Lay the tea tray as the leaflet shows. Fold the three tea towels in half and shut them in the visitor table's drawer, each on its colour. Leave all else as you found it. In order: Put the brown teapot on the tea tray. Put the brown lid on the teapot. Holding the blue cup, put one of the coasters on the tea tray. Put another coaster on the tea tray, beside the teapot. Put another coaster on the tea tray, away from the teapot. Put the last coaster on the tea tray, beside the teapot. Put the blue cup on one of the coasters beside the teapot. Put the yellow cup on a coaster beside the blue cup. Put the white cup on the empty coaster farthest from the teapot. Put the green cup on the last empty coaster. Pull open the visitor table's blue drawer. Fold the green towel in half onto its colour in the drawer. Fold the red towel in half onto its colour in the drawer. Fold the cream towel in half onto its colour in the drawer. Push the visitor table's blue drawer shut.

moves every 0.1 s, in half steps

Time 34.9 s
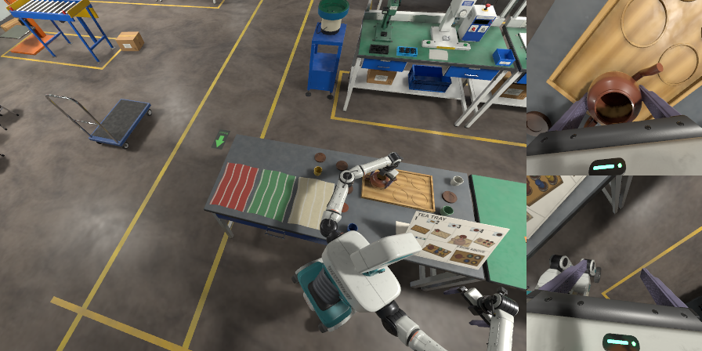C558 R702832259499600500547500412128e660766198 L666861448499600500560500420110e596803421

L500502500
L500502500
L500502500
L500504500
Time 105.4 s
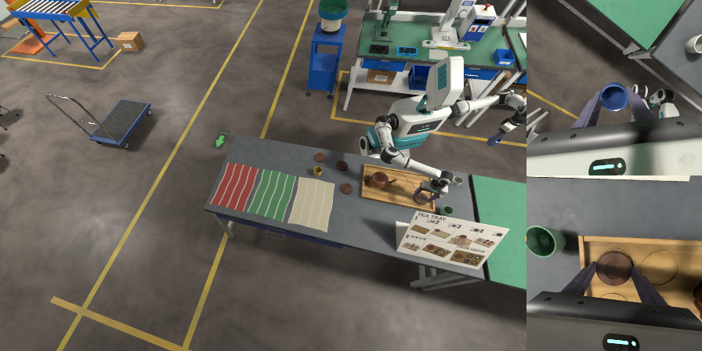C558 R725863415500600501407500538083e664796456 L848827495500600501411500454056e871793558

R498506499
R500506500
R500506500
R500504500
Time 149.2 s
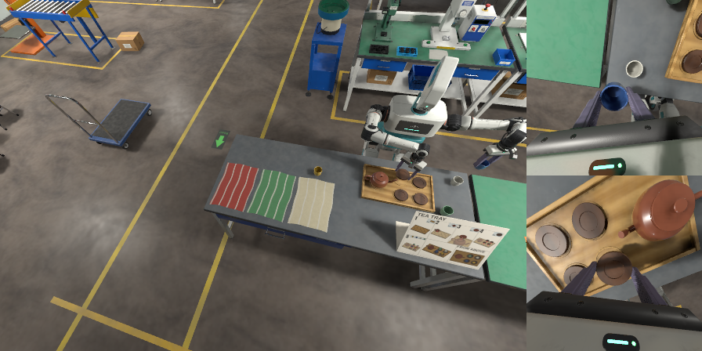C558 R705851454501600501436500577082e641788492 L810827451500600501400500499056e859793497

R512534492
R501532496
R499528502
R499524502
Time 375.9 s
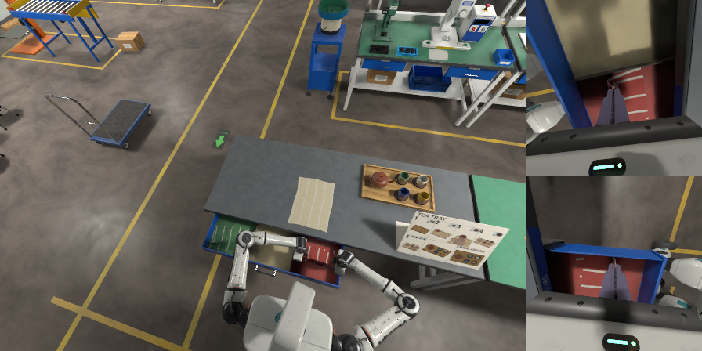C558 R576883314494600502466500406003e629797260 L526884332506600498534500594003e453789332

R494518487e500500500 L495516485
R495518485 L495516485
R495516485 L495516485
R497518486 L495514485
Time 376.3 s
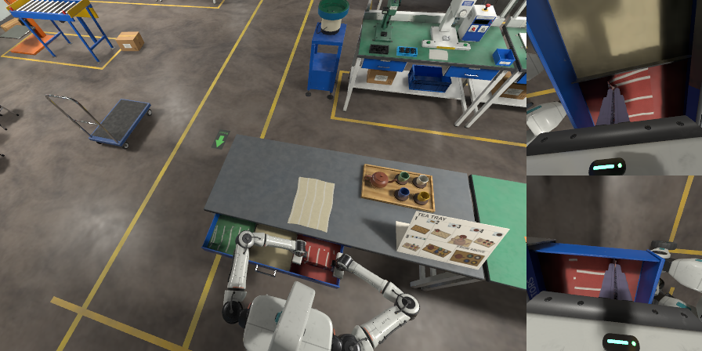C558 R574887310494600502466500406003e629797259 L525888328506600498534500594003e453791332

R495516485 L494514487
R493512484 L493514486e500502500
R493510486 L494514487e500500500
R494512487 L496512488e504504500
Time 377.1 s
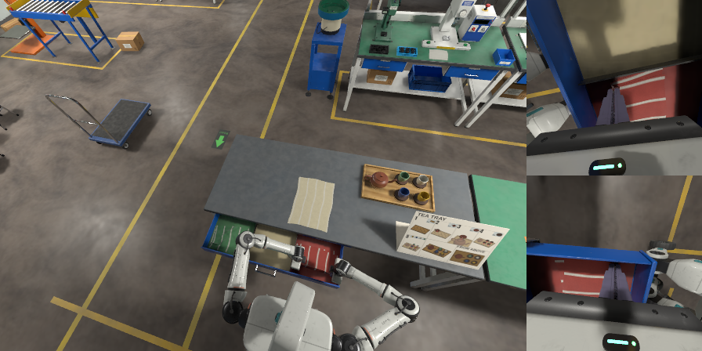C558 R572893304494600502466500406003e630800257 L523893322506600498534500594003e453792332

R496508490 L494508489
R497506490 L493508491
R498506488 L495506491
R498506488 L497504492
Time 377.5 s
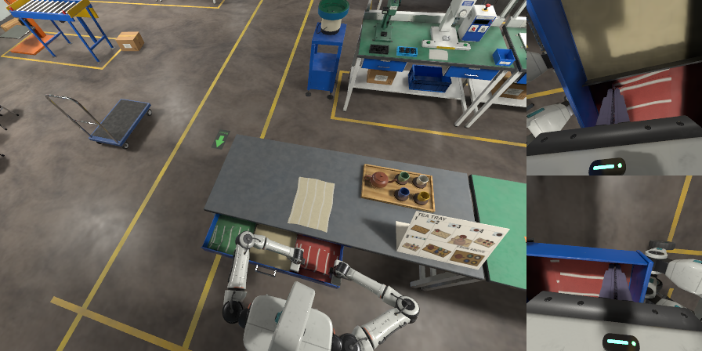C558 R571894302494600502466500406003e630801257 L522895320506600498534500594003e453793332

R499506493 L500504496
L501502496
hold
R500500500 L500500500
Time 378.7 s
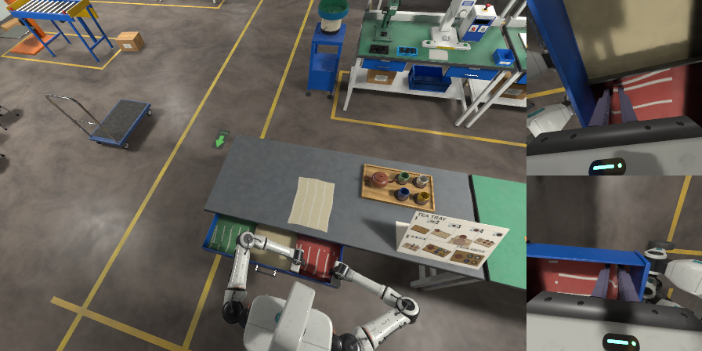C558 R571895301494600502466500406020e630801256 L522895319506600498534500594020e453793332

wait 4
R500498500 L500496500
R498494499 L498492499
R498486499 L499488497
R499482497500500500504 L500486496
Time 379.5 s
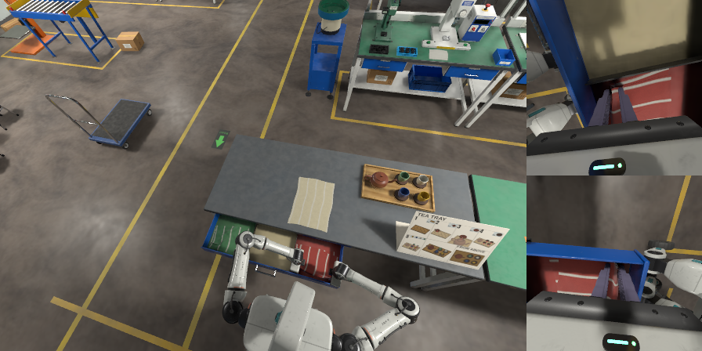C558 R571894301494600502466500406020e631801256 L522894319506600498534500594020e453792332

R500480496 L500482496
R500478496 L500478496500500500505
R499476497 L500476500
R500476500 L499476502
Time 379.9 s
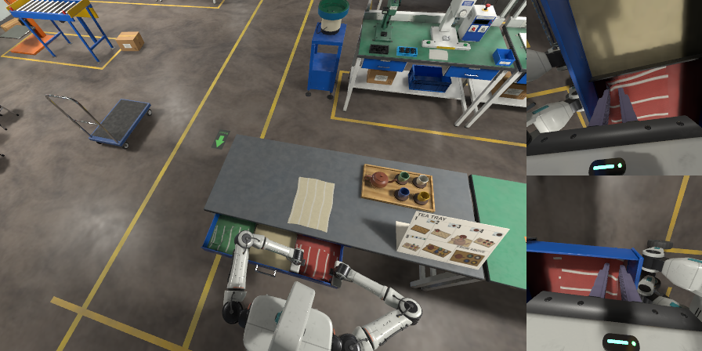C558 R571889300494600502466500406024e631799255 L522889318506600498534500594020e452789332

R501474507 L500472504
R501470513500498500497 L500468511500498500496
R503466519500498500507e496478509 L500466517
R504466521500498500500 L502466516499498502500
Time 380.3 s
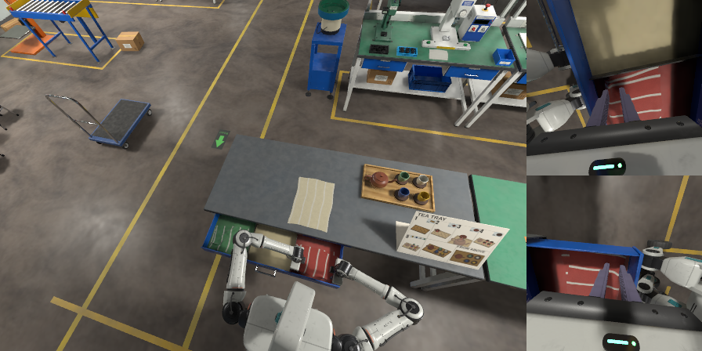C558 R571882303494600502467500406024e631795255 L522882320506600498533500594020e450786332

R504466521 L502468516500498500500
R505470519500498500500 L503472514500498500500
R504478517 L503480510
R503488510 L503486508500498500500
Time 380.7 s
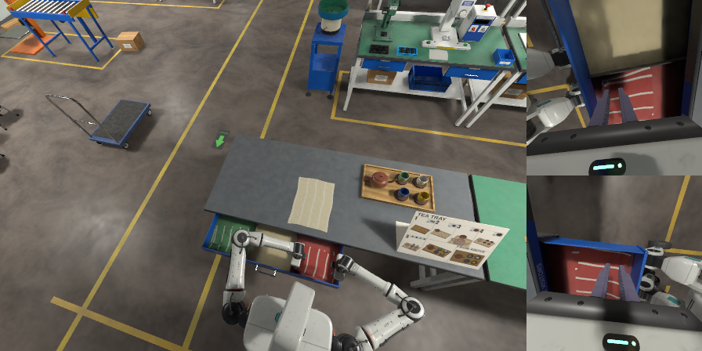C558 R572875307494600502468500405021e631792257 L522876323506600498532500595020e449783332

R501494503 L502492505
hold
R500500500
hold
hold
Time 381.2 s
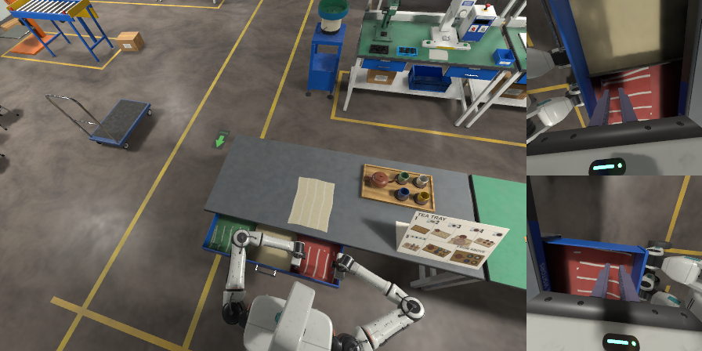C558 R572875308494600502468500405021e631792257 L523875324506600498531500595020e449782332

R501502507500498500500 L502502505
R503504514500498500497 L504504510500500500497
R501508524503500499507 L506506517501500498507
R501510535504498500490 L508510523501498496490
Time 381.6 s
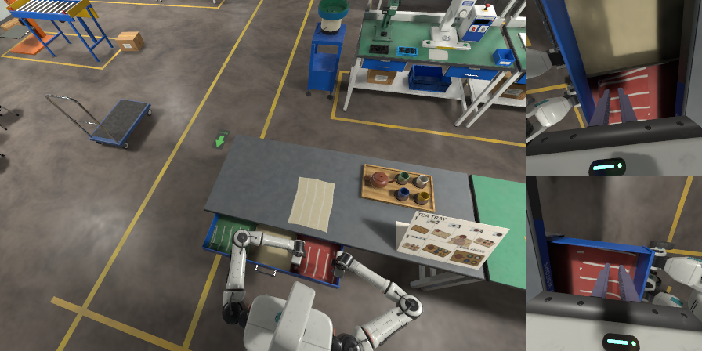C558 R573876312494600503469501405021e630793259 L524876327507600499531499595017e449783332

R504512543 L509512532501498496504
R507512548504498501500 L511514537501498496490
R505512547506498500500 L514514540502498494500
R506512543506498500500 L516512541502498494500e506508500
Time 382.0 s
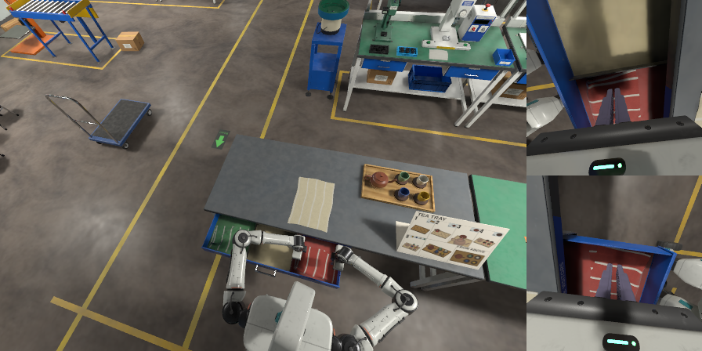C558 R574879322494600506471503404011e627794263 L526879335510599500530497596005e449787332

R506514545504498500500 L514514540502498494503
R507516548504498500497 L513518538501498496500
R507514546504498500500 L511520532501498496500
R508512544506498500500 L511518526
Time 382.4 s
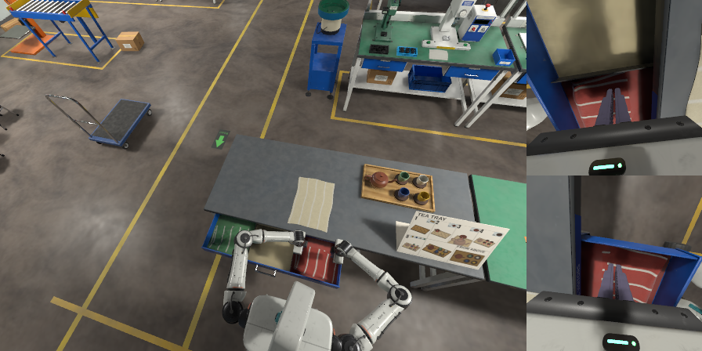C558 R575882332493599508472506404006e624796268 L529883343513599500528496596006e451790332

R507516537 L510520519
R505522526 L508522512501500498500
R503526519 L505526509
R502526516 L505526509
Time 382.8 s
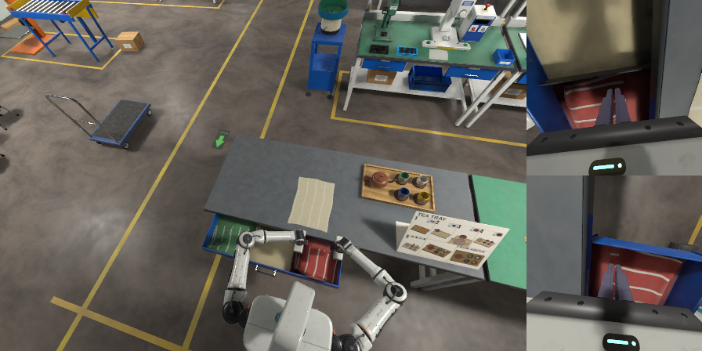C558 R576887338493599510473507404006e621799271 L531888346514599501528496596006e453794332

R503528514 L506524507
R501530513 L505524504
R500526515 L504522506
R502522512 L503520508
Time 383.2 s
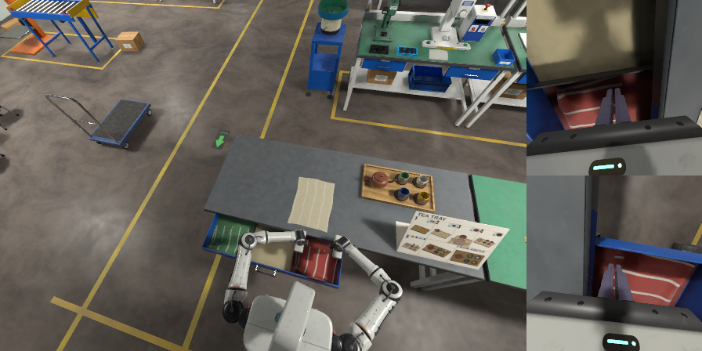C558 R577893341493599509473507404006e619802274 L532893347514599501528495596006e455797332

R501516507e493500508 L502514505
R502510505 L501508503
hold
L500502500
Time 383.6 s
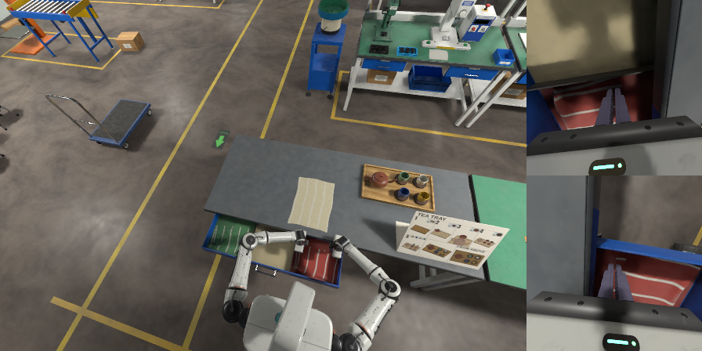C558 R577895342493599510473508404006e618803275 L532895348514599501528495596006e456798331

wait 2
R500500500
R500502500 L500502500
R500504500 L500504500
R499506502 L500506500
L502506501
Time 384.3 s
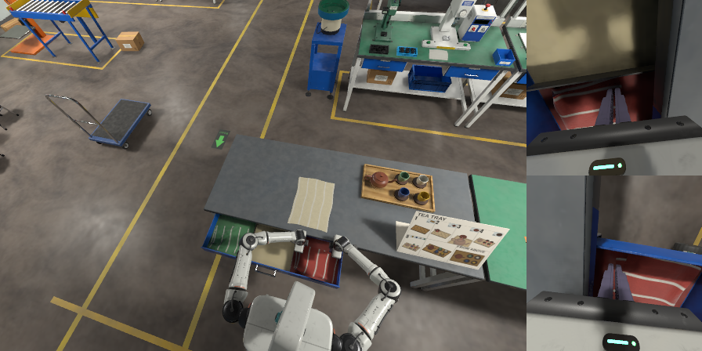C558 R577896342493599510473508404006e618803275 L532896348514599501528495596006e456799331

R500504500
R500504500 L500504500
R500506500 L500504500
L500504500
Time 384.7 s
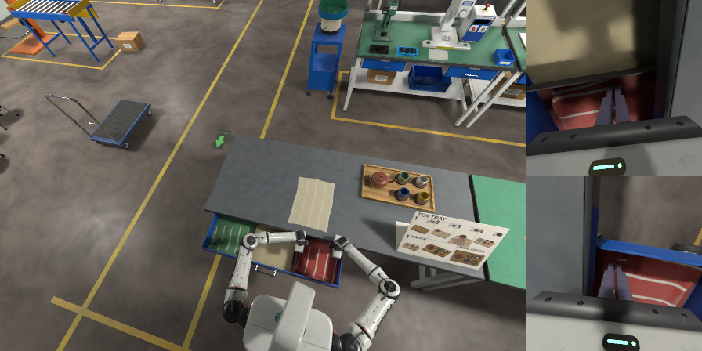C558 R577897342493599510473508404006e617803275 L532897348514599501528495596006e457800331

R500504500 L502504501
R500504500 L502504501
R498504499 L501504498
R499504502 L500504500
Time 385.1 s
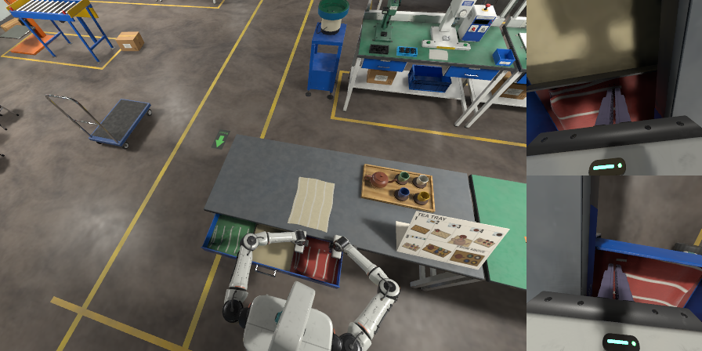C558 R577897342493599510473508404006e617804275 L532898348514599501528495596006e457800331

R499504502 L500504500
R500504500 L500504500500500500497
R500504500 L497506501
R500506500
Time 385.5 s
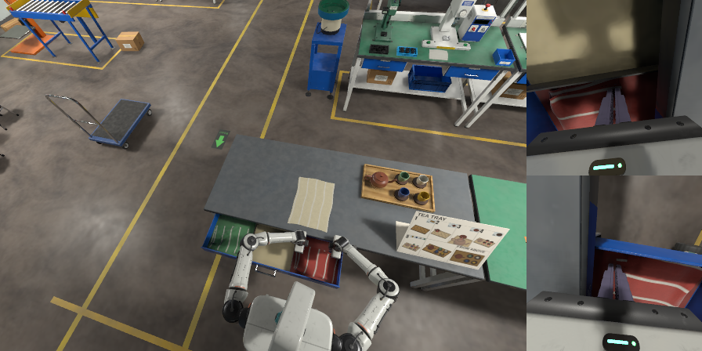C558 R577898342493599510473508404006e617804275 L532898348514599501528495596006e457800331

L495504502500498500507
L492504503
L492506503
hold
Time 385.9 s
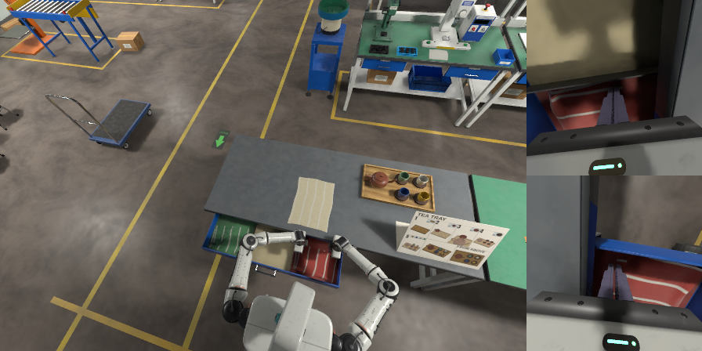C558 R577898342493599510473508404006e617804276 L532898348514599501527495596002e456800331

R503504499 L493506501
L490506503
L490506503
L492506503
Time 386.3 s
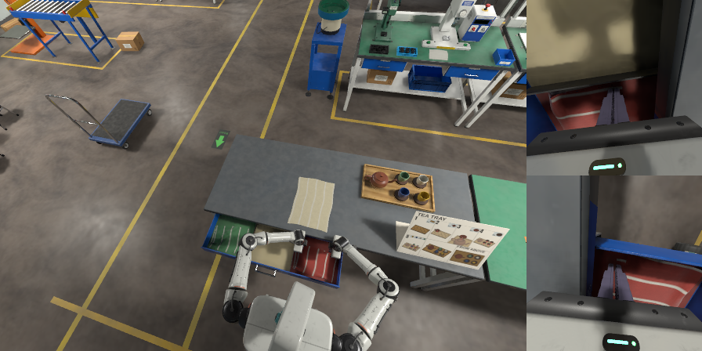C558 R577898342493599510473508404006e617804275 L531898349515599501527495596002e456800331

L490506503
L490506503
R502506501 L490506503
L492506503
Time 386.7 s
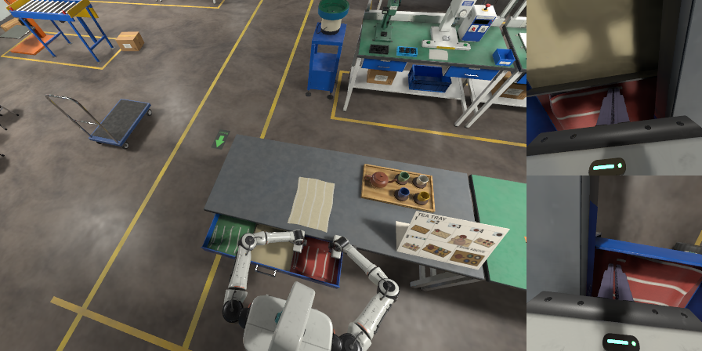C558 R577898342493599510473508404006e617804276 L530898349515599501527495596002e455800331

hold
L495506502
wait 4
R503504499
hold
hold
R503506499 L492506503
L490506503
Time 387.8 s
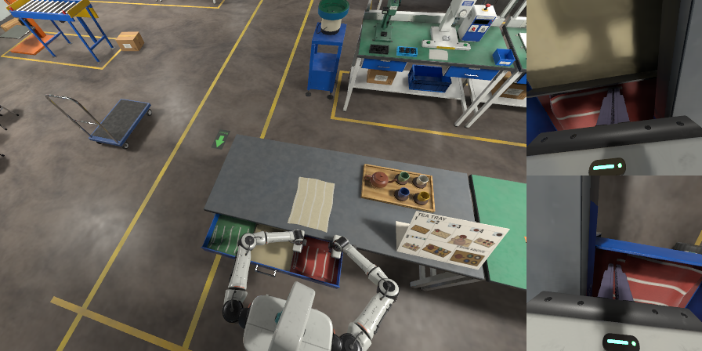C558 R577898342493599510473508404006e617804276 L530898349515599501527495596003e454800332

L490506503
R503504499 L490506503
L490506503
R503506499 L490506503
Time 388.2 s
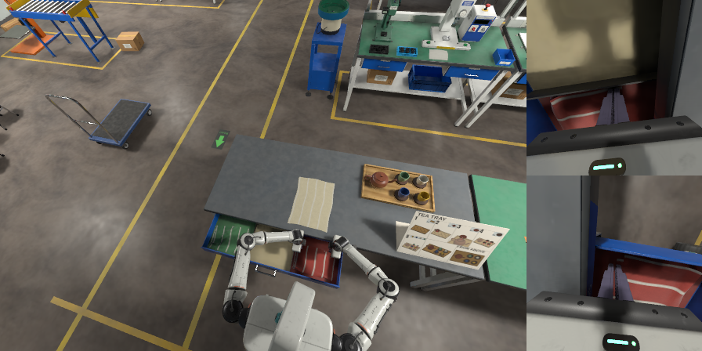C558 R577898342493599510473508404005e617804276 L529898349515599501527495596003e454800332

L490506503
L490506503
R503504499 L490506503
L490506503
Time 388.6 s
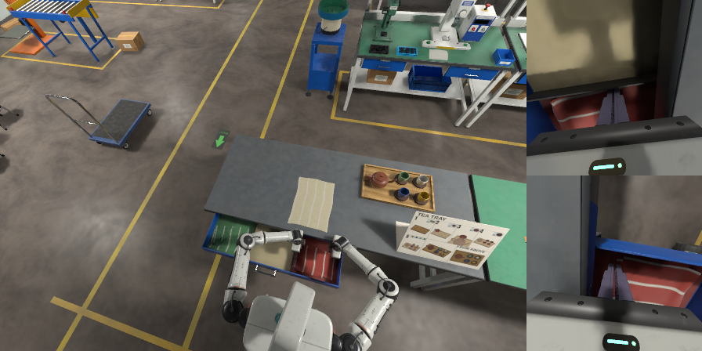C558 R577898342493599510473508404005e617804276 L528898349515599501527495596003e453800332

R503506499 L490508503
L490506503
L490506503
L490506503
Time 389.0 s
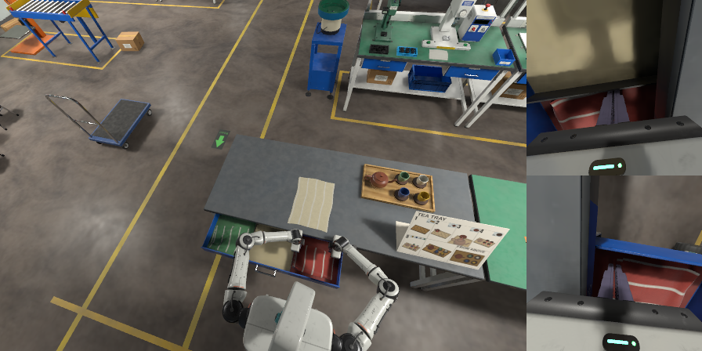C558 R577898342493599510473508404005e617804276 L527898350515599501527495596003e452800332

hold
hold
hold
hold
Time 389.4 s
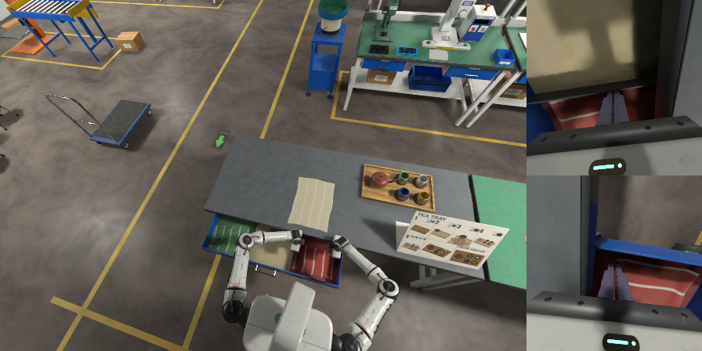C558 R577898342493599510473508404005e617804276 L527898350515599501527495596003e452800332

R503502499 L495504502
R501498496 L495500502
R501490496 L496494500
R501482496 L498486499
R499478497 L503480499
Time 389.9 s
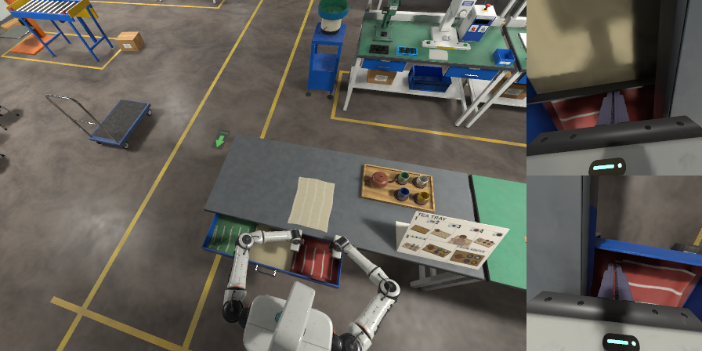C558 R577896341493599510473508404006e618803275 L526896350514599501527495596003e451799332

R499476497 L503478497
R500472496 L501474498501502503500
R500470496498500499505 L499470497501502503507
R499468491 L500466496499500504500
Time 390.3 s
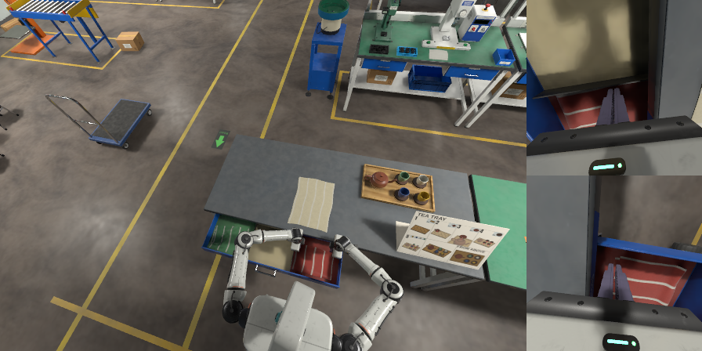C558 R577890341494599510473507404006e619800274 L526891349513599502528495596003e451795332

R501464487496500499512 L499464497499500504514
R502460484496500499500 L500460496499500504500
R500458478494500500510 L496458494498500506507
R500456478494500500500 L495456496498500506500
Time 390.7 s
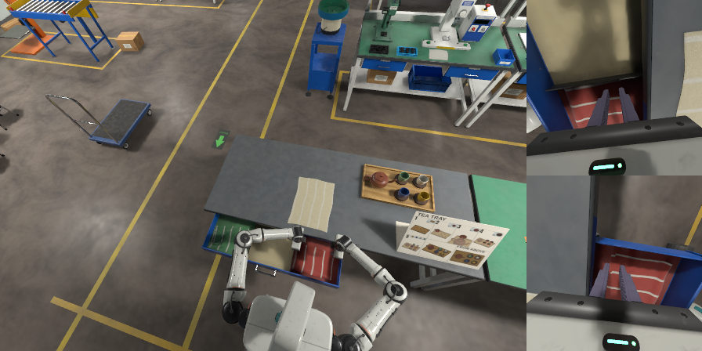C558 R577881337494600507473505404024e621796272 L526882348510600500528497596024e451790332

R500458483494500500506 L497458497498500506506
R502462484494500500500 L497462497498500506500
R502468484 L500468496
R501476487496500500500 L500476496499500504500
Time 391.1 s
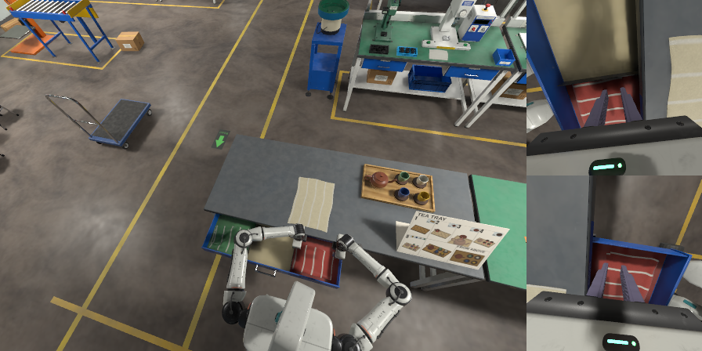C558 R577872333495600503473502404030e623792270 L525873348506600499528499596030e451786332

R499484491 L497486497
L498494499
R501498498
hold
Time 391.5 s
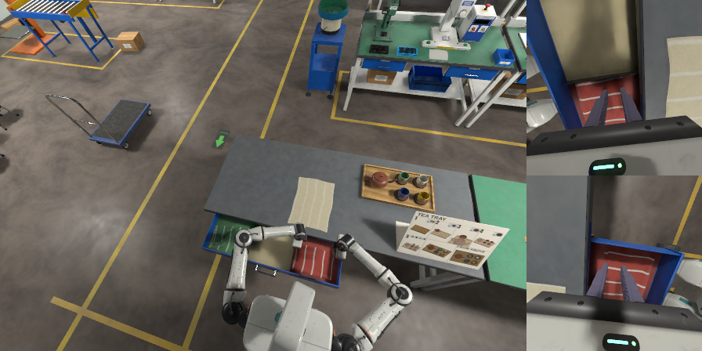C558 R577870332494600502473500404030e623791270 L525871347505600499528500596030e452785332

hold
R497494503 L499494504
R495488507500500500509 L497486507500500500508
R492476510 L493476512
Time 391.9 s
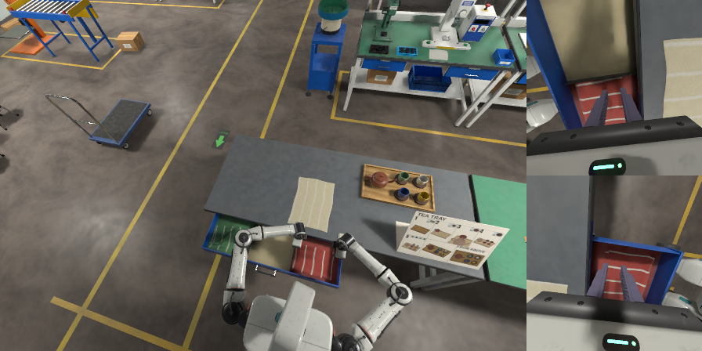C558 R577868333494600502473500404030e623791270 L524869348505600499528500596030e451784332

R490468513500500500517 L489468517500500500517
R487462521 L486464520
R488462525500500500506 L486462525500500500522
R489468532 L487466532
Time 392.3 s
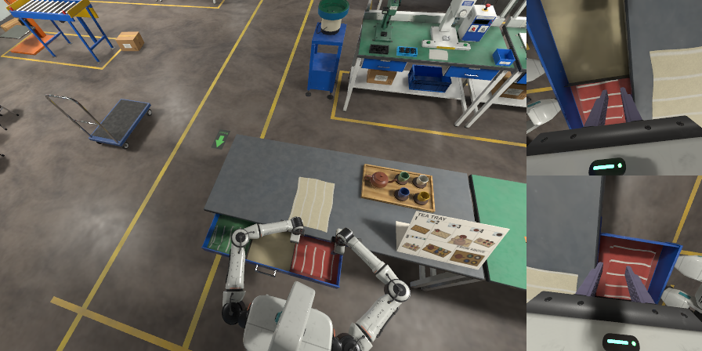C558 R574860338494600502473500404053e620788274 L521861353505600499528500596030e448781332

R491476539500500500503 L487474538500500500526
R491482548 L488482547
R492486553501500498503 L489488554500500500508
R490488556 L490492556
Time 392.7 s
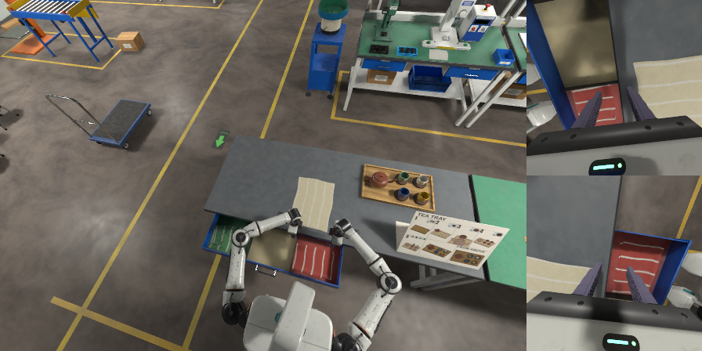C558 R572856348495600501473500404059e613786281 L519857364505600498528500596059e449780332

R490490558500500500504 L489490560500500500504
R491492559 L489490560
R491494559503500499503 L489492560502500501503
R491494555503500499500 L491494555
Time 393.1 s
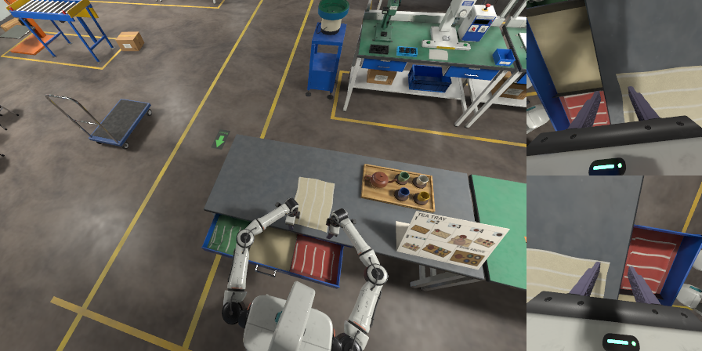C558 R570854361495600501473500404066e601787290 L516855377505600498528500596066e454782331

R492494546 L495494550
R496494533 L497496535
R496496520 L498496521
R498498510 L500498511
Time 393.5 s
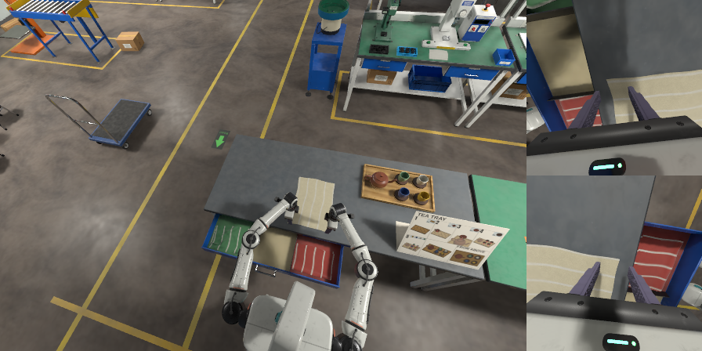C558 R569853368494600501473500404066e592787294 L516854384505600498528500596066e461784330

hold
hold
hold
B501500500
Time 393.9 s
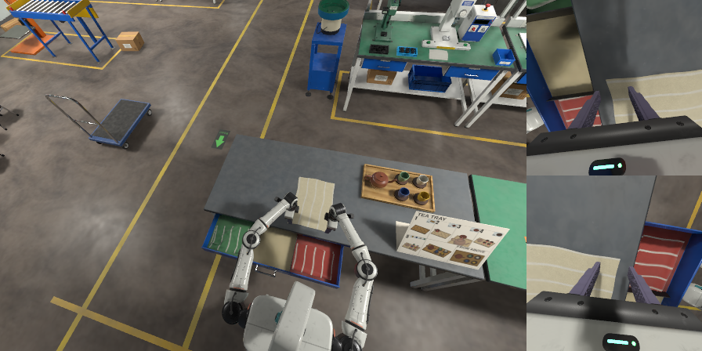C558 R569853368495600502473500404066e591787295 L516854384505600499528500596066e461784330

B508500500
B522500500
B537500500
L500504504 B548500501
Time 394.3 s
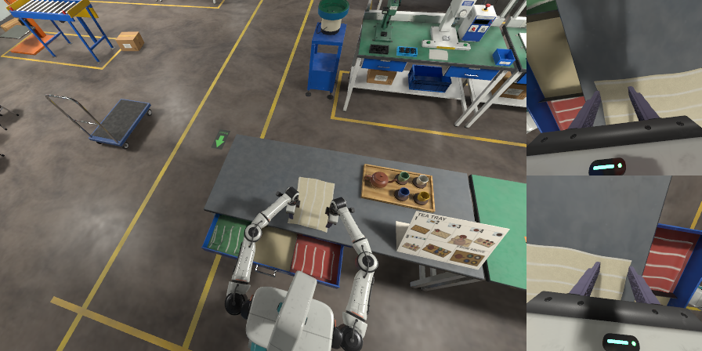C558 R572853379495600502473501404066e594787303 L519854395505600499528499596066e464784339

B555500501
B556500500
B551500500
B542500500
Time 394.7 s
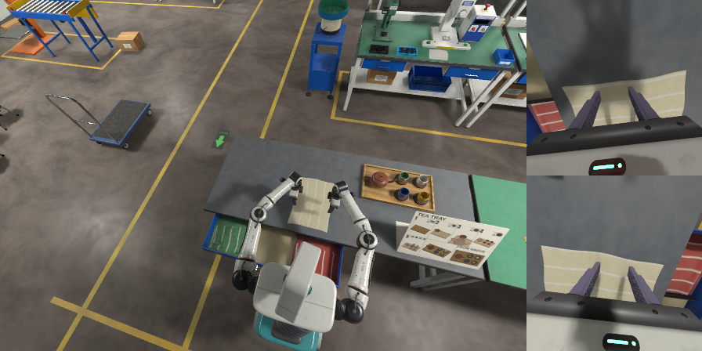C558 R578854402495600501473500404066e600787326 L525854419505600499528500596066e470784362

B530500500
B516500500
hold
hold
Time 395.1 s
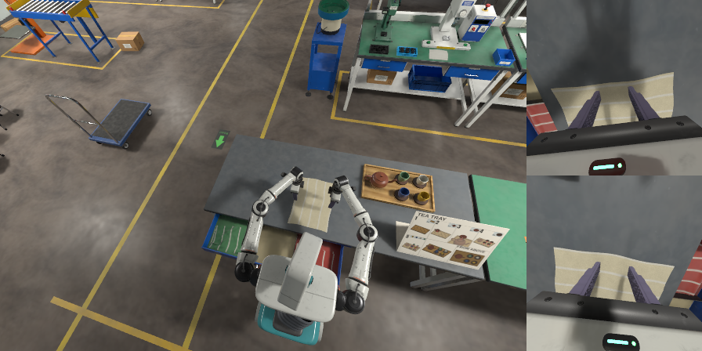C558 R579853408495600501473500404066e602787335 L526854424505600499528500596066e472784371

hold
hold
hold
hold
R500500500 L500500500
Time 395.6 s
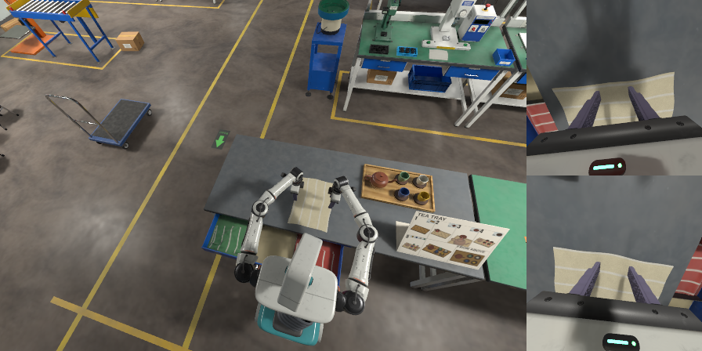C558 R579853408495600502473500404066e602787335 L526854424505600499528500596066e472784370

R501504503 L502504501
R500510504500500500496 L504508501500500500496
R501520507 L507516505
R504528510500500500492 L509522506498500499492
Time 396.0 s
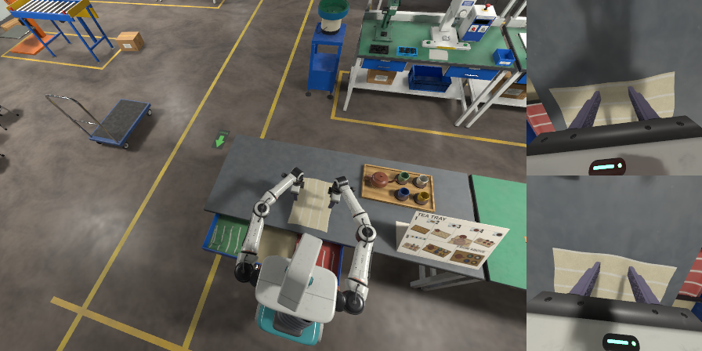C558 R580856409495600502473500404066e601788335 L527857425505600498528500596066e474786370

R504530510 L509526506
R505528509 L509528506501500498495
R504526506 L505528504
R502524505 L500526504500500500500
